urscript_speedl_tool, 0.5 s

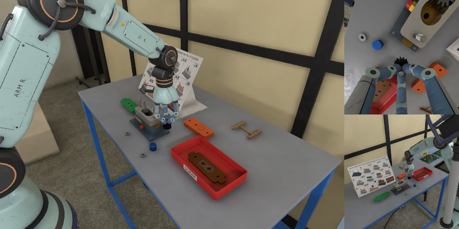R -39 468 706, 0 100 0, 77 0 64, 4, tips 0 -11 146, 9 5 146, -8 5 146. Base. Camera 568, -2 53 85, 100 4 0

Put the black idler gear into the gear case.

speedl(in_tool([0.111, -0.011, -0.172, -0.01, -0.01, 0.41]), a=5)
rq_move(255)
set_thumb([0.000, 0.000, 0.000])
set_index([0.000, 0.000, 0.000])
set_middle([0.000, 0.000, 0.000])
set_base([0.000, 0.000, 0.000])
